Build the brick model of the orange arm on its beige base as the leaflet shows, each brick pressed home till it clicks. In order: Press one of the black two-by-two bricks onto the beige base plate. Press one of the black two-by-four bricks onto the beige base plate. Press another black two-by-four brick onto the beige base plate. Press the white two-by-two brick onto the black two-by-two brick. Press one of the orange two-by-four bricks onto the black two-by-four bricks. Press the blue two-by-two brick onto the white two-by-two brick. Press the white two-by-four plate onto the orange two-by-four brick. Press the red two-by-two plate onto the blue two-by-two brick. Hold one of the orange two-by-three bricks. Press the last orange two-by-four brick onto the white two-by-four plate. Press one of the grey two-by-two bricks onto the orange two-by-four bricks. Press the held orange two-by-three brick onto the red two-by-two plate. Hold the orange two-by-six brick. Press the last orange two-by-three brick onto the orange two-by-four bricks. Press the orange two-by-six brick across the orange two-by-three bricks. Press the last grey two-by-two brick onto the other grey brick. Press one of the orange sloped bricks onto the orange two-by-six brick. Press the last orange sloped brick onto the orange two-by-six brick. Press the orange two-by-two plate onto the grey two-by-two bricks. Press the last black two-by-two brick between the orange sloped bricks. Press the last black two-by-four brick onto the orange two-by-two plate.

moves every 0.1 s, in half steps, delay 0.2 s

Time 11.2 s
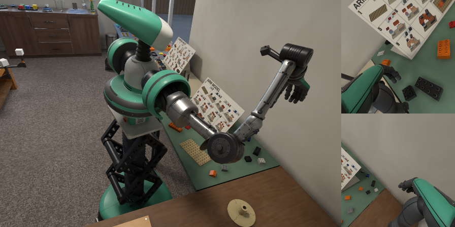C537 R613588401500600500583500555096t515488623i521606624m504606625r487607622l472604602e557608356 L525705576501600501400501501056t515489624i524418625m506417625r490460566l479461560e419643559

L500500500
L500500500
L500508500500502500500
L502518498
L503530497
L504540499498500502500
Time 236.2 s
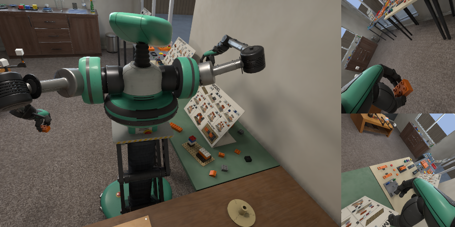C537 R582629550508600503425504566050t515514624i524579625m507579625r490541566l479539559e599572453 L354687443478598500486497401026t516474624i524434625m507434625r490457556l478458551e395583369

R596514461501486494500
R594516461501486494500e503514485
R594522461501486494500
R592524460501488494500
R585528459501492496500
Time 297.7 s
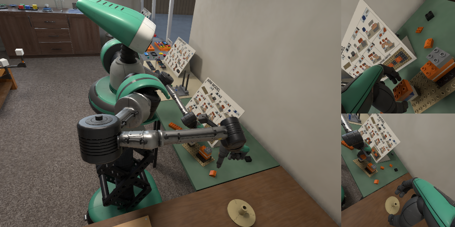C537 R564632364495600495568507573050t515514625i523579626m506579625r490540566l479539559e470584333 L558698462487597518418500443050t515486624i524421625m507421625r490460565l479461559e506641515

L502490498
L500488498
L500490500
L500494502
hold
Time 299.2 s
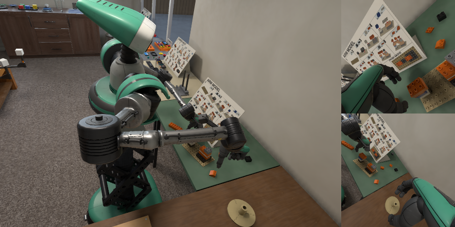C537 R564632364495600495568507573050t515514625i523579626m506579625r490540566l479539559e470584333 L551690474491599511424500436050t515486624i524421625m507421625r490460566l479461559e501641530

L460528570492484493500
L464534561493486495500
L466538552495488495500e450504545
L468542544497488495500
L473542538497490497500
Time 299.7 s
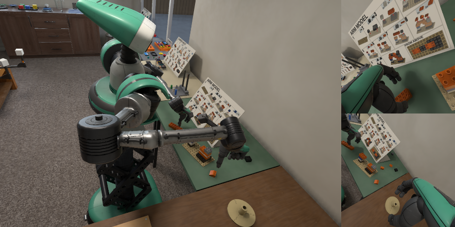C537 R564632364495600495568507573050t515514625i523579626m506579625r490540566l479539559e470584333 L541697490496600503433500426050t515486624i524421625m507421625r490460566l479461559e486645547

L478540531498492498500
L483532526498494498500
L486526519500496498500
L488520513500496498500
hold
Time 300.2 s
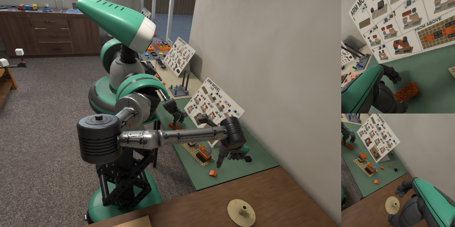C537 R564632364495600495568507573050t515514625i523579626m506579625r490540566l479539559e470584333 L534708499499600500439500421050t515486624i524421625m507421625r490460566l479461559e477646552

L498502502
hold
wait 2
L500502500
L500504500
L500508500
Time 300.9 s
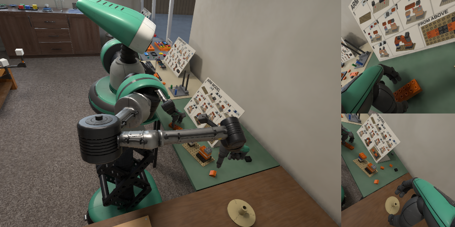C537 R564632364495600495568507573050t515514625i523579626m506579625r490540566l479539559e470584333 L534709500500600500440500420050t515486624i524421625m507421625r490460566l479461559e476647552

L500510500
L500510500
L500510500e502498502
L498510500
L498510502
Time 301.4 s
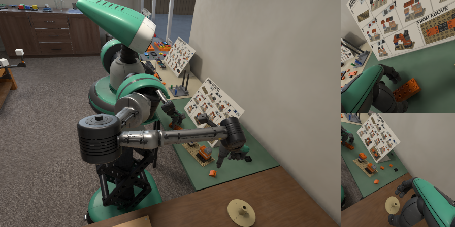C537 R564632364495600495568507573050t515514625i523579626m506579625r490540566l479539559e470584333 L534712500500600500440500420050t515486624i524421625m507421625r490460566l479461559e476647552

L500510502
L500512500
L500510498
L500506500
hold
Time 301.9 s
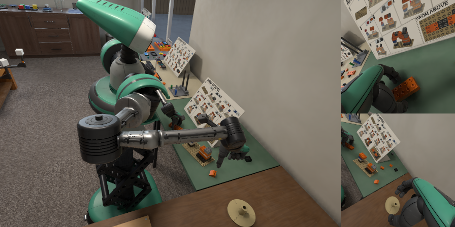C537 R564632364495600495568507573050t515514625i523579626m506579625r490540566l479539559e470584333 L534715500500600500440500420050t515486624i524421625m507421625r490460566l479461559e476648551

hold
Lt500499500i500501500m499501500
Lt500495500i500505500m499505500
hold
Lt500495500i500504500m500505500
Lt500496500i500504500m500505500
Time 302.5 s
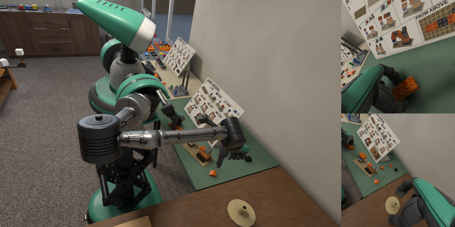C537 R564632364495600495568507573050t515514625i523579626m506579625r490540566l479539559e470584333 L534715500500600500440500420043t515483624i524425625m506425625r490460566l479461559e476648551

Lt500496500i500504500m500505500
Lt500497500i500504500m500505500
Lt500497500i500504500m500505500
Lt500496500i500504500m500505500
Li500504500m500502500
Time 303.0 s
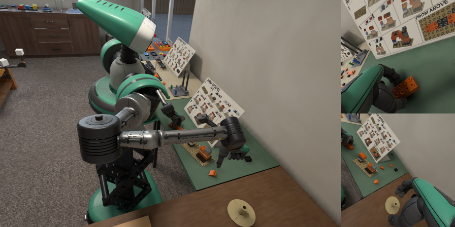C537 R564632364495600495568507573050t515514625i523579626m506579625r490540566l479539559e470584333 L534715500500600500440500420031t515478624i524432625m506433625r490460566l479461559e476648551

Lt500501500i500504500m500499500
Lt500497499i500501500m500502499
Lt501484496i499505498m500508497r500500498l500500499
Lt502472492i498511497m500513495r500500497l501500497
Lt503469490i498514496m499515494r500500497
Lr500500497l501499497
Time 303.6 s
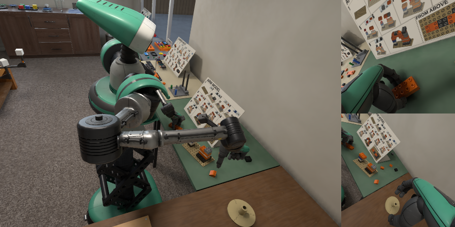C537 R564632364495600495568507573050t515514625i523579626m506579625r490540566l479539559e470584333 L534715500500600500440500420027t515475624i523434625m506434625r490460564l479461558e476648551

L500494500i498515495m499516494r500500497
L500486500r500500497l500500498
L502476500t502470489r500500497l500500498
L502466498500502500500
L503456495500504500500r500499497l500499498
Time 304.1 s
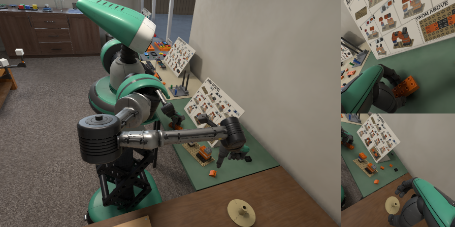C537 R564632364495600495568507573050t515514625i523579626m506579625r490540566l479539559e470584333 L534712500500600500440500420026t516475624i523434625m505435625r490460560l479460554e476647552

L506446491500506500500e514480507
L510438488500508500500
L513432485500510500500r500499499l500499499
L515434483500512502500
L514442481500512502500
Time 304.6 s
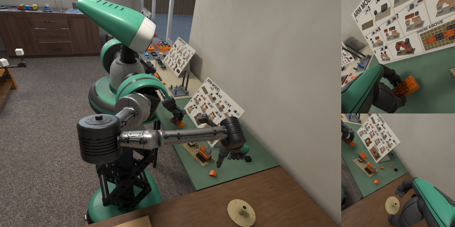C537 R564632364495600495568507573050t515514625i523579626m506579625r490540566l479539559e470583333 L536697497500600500435500424026t515475624i523434625m505435625r490459557l479459552e479643553

L511454483500510500500r499499499e520482500
L506466491500506500500
L503482495500504500500
L502494498
hold
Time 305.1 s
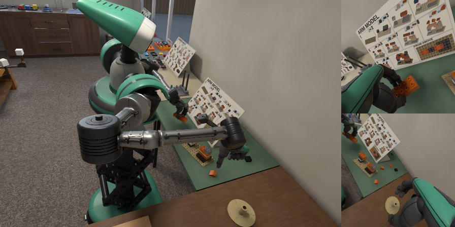C537 R564632364495600495567507573050t515514625i523579626m506579625r490540566l479539559e470584333 L538686494499600500429500430026t515475624i523434625m505435625r490458556l478458551e484639553

hold
B500500501
B500499505
B500499512
B500498520
B500497527
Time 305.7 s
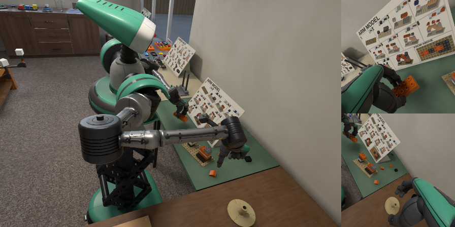C537 R566632366495600495566507575050t515514625i523579626m506579625r490540566l479539559e472584333 L537686495499600500431500428026t515475624i523434625m505435625r490458556l478458551e482639553

B500496535
Lt501470489r500499500 B500495542
B500494549
B500494555
B501494561
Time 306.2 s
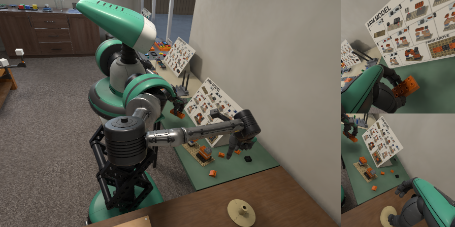C537 R579632381496600494553507584050t515514625i523579626m506579625r490540566l479539559e489584333 L530686504499600500442500418026t515475624i523434625m505434625r490457556l478458551e468639553

B501493566
B500492570
B500492574
B501491578
B500491581
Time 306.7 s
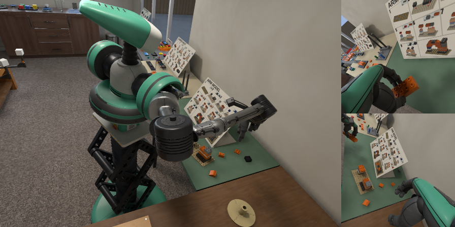C537 R594632410497600493530507595050t515514625i523579626m506579625r490540566l479539559e519584340 L516686517499600500466500406026t515475624i523434625m505434625r490457556l478458551e444639548

B500491582
B501491583
B501491584
B500491584
B500491582
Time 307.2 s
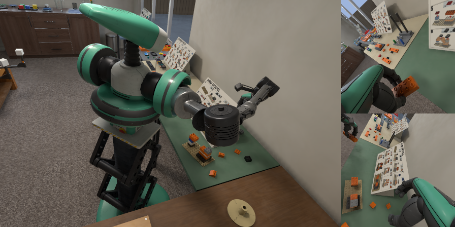C537 R602632449500600493499507600050t515514625i523579626m506579625r490540566l479539559e552584359 L495686526499600500496500400026t515475624i523434625m505434625r490457556l478458551e417639534

B501491580
B501491578
B500491575
B500492571
B501493566
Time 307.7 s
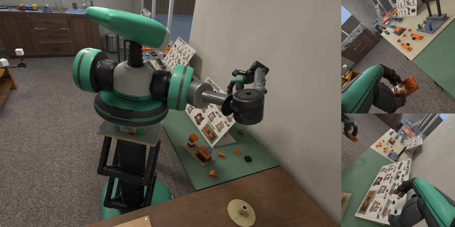C537 R599632486502600493470507595050t515514625i523579626m506579625r490540566l479539559e578584386 L473686528500600500526500403026t515475624i523434625m505434625r490457556l478458551e396639512

B500494561
B500494555
B500494549
B500495542
B500496535
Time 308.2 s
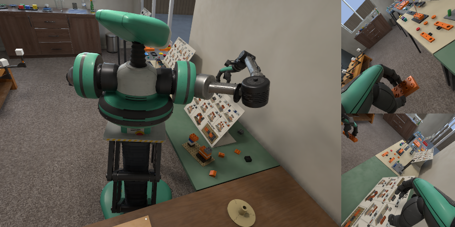C537 R589632511503600493450507587050t515514625i523579626m506579625r490540566l479539559e590584410 L458686526500600500545500411026t515475624i523434625m505434625r490457556l478458551e386639493

B500497528
B500498521
B500499513
hold
hold
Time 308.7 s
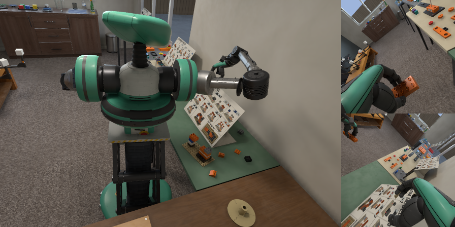C537 R584632520504600494444507582050t515514625i523579626m506579625r490540566l479539559e594584421 L452686524500600500552500415026t515475624i523434625m505434625r490457556l478458551e382639484

hold
R512500508500498500500
R524502515
R540504524498496500500 Lt502471490m500516493
R554504531496494501500
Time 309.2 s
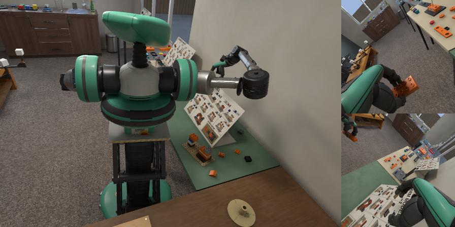C537 R588632522504600494443507582050t515514625i523579626m506579625r490540566l479539559e595584423 L452686524500600500552500415026t515475624i523434625m505434625r490457556l478458551e382639484

R568504541496492501500
R579506544498492498500
R581514546498492498500
R581524542498492498500
R579532536498494498500
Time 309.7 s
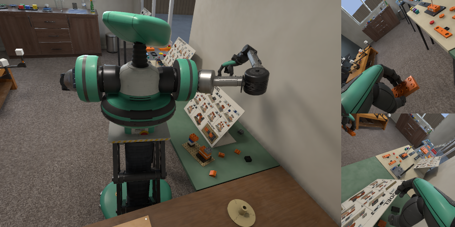C537 R605634532503600491437509577050t515514625i523579626m506579625r490540566l479539559e602588439 L452686524500600500552500415026t515475624i523434625m506434625r490457556l478458551e382639484

R576538531
R565552525500498498500
R554568521
R541580518
R532586514
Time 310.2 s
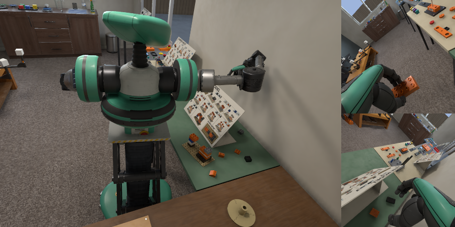C537 R625649541503599490435510575050t515514625i523579626m506579625r490540566l479539559e605594454 L452686524500600500552500415026t515475624i523434625m506434625r490457556l478458551e382639484

R518588506
R507588503
R498588500
R498588500
R498586502
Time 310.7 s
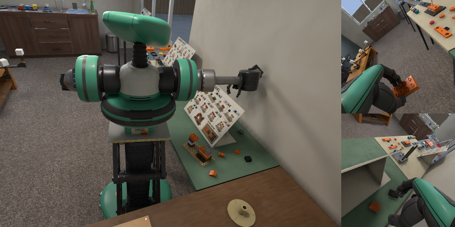C537 R628673542504599490435510575050t515514625i523579626m506579625r490540566l479539559e605599461 L452686524500600500552500415026t515475624i523434625m506434625r490457556l478458551e382639484

R500584502
R498580500
R496574499
R493568497
R493562495
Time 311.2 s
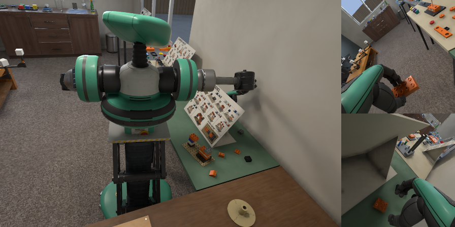C537 R628693542504599490435510575050t515514625i523579626m506579625r490540566l479539559e604605469 L452686524500600500552500415026t515475624i523434625m506434625r490457556l478458551e382639484

R491550496
R493538495
R495526495
R497516497
R500508500
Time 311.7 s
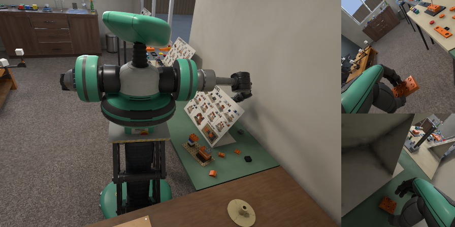C537 R626707541504599490435510575050t515514625i523579626m506579625r490540566l479539559e603610474 L452686524500600500552500415026t515475624i523434625m506434625r490457556l478458551e382639484

hold
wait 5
R498498500
hold
hold
hold
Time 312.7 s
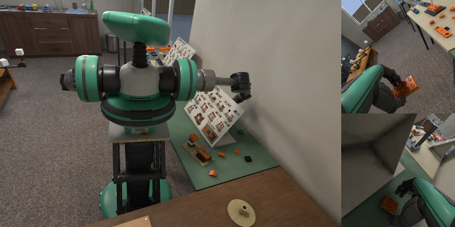C537 R626707541504599490435510575050t515514625i523579626m506579625r490540566l479539559e603610474 L452686524500600500552500415026t515475624i523434625m506434625r490457556l478458551e382639484

R500502500
R500506500 Lt503471490m499517492
R500510500
R500512502
R502512502
R502512502
R502512500
